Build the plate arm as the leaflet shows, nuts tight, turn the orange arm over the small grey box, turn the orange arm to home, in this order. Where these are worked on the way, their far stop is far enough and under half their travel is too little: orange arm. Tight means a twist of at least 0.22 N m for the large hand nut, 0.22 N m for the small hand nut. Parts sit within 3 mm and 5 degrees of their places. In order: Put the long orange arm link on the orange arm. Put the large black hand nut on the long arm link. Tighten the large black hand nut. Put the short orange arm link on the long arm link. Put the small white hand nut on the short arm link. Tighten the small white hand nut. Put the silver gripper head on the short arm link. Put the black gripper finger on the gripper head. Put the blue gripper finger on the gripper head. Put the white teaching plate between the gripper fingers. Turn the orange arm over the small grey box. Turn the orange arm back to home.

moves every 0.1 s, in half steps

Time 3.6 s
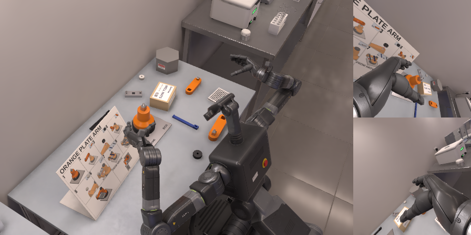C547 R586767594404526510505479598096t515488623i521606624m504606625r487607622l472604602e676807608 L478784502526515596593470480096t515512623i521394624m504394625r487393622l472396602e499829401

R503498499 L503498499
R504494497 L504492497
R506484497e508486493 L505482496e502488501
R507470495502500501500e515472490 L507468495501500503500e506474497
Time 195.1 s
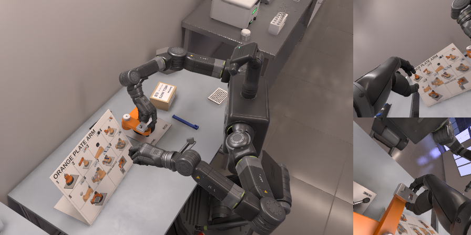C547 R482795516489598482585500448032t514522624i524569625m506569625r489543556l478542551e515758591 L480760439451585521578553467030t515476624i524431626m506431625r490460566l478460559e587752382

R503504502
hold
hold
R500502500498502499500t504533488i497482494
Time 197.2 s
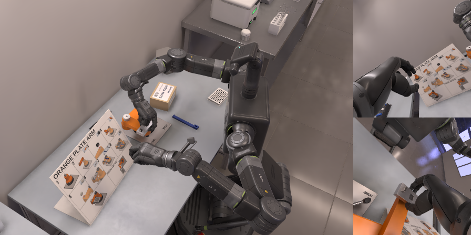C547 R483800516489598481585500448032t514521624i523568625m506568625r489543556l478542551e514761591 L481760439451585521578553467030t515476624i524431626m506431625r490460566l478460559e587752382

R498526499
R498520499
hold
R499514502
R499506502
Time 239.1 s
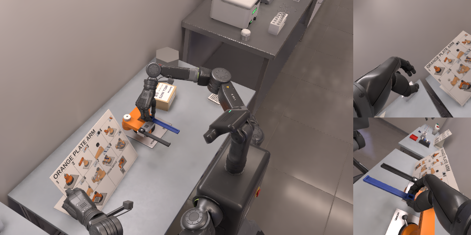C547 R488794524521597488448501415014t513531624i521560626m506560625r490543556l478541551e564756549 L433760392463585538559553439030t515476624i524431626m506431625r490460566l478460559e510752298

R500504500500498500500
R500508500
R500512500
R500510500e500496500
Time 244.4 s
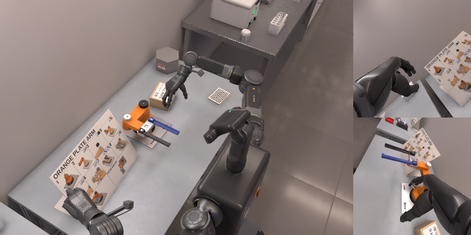C547 R519798557510598485416500446096t515488623i524605624m507606625r490540566l478539559e604760552 L434760392463585538559553439030t515476624i524431626m506431625r490460566l478460559e510752298

R571542577505544503500
R571542574508542502500
R569540573506542501500
R567540572506542501500
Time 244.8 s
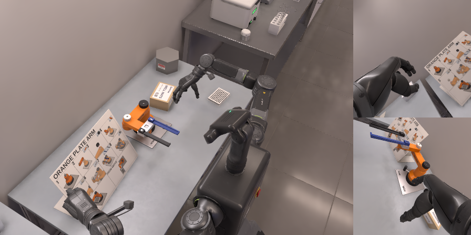C547 R533806571504599487404500472096t515488623i524605624m507606625r490540566l478539559e619763548 L434760392463585538559553439030t515476624i524431626m506431625r490460566l478460559e510752298

R567540572506544501500
R567540572506544501500
R569540573507544499500
R569540573507542499500
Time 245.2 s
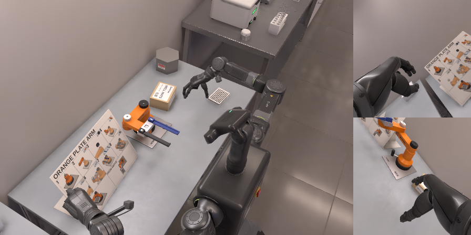C547 R545813584500599490400500498096t515488623i524605624m507606625r490540566l478539559e629764544 L434760392463585538559553439030t515476624i524431626m506431625r490460566l478460559e510752298

R571542574507542499500
R571544577507542499500e527508485
R574546581506542497500e519510487 Le500500500
R573546582506540497500
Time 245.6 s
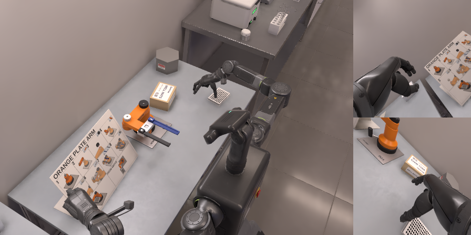C547 R561823600499600494404500529096t515488623i524605624m507606625r490540566l478539559e634766540 L434760392463585538559553439030t515476624i524431626m506431625r490460566l478460559e510753298

R575544586506540497500
R579550584506538497500
R576550582505532498500
R570550579505528498500
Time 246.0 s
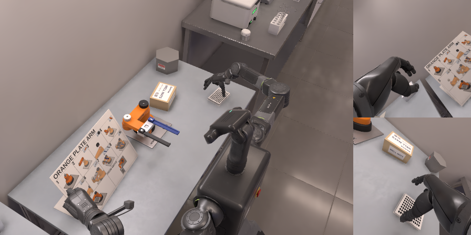C547 R576832617499600498415500552096t515488623i524605624m507606625r490540566l478539559e633766541 L434760392463585538559553439030t515476624i524431626m506431625r490460566l478460559e510752298

R556546564504520497500
R540538548504512497500
R520522525
R508508511501502498500
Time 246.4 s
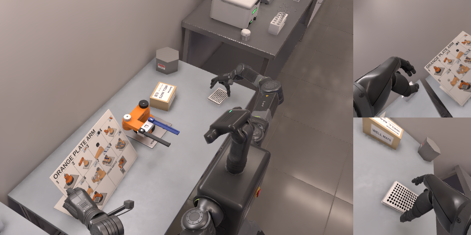C547 R585840627500600500420500560096t515488623i524605624m507606625r490540566l478539559e627766545 L434760392463585538559553439030t515476624i524431626m506431625r490460566l478460559e510752298

hold
R497498498
hold
hold
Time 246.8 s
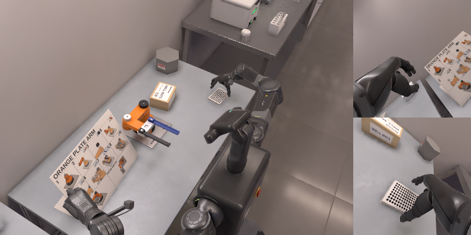C547 R586840627500600500420500560096t515488623i524605624m507606625r490540566l478539559e626766545 L434760392463585538559553439030t515476624i524431626m506431625r490460566l478460559e510752298

hold
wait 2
R497520498t500510502i500495501m500495500
R495540497
R495550497t500509501i500494500m500495500
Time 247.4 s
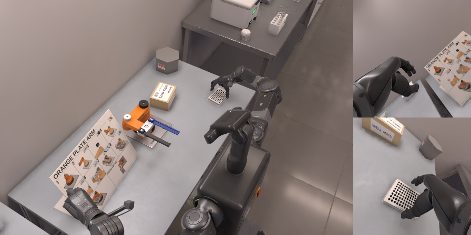C547 R585845627500600500420500560089t515497625i524600626m506602625r490540566l478539559e625767545 L434760392463585538559553439030t515476624i524431626m506431625r490460566l478460559e510752298

R496540500i500495500m500495500
R497524501t500503500i500495500m500495500
Rt500504500i500495500m500495500
Rt500504500i500495500m500495500
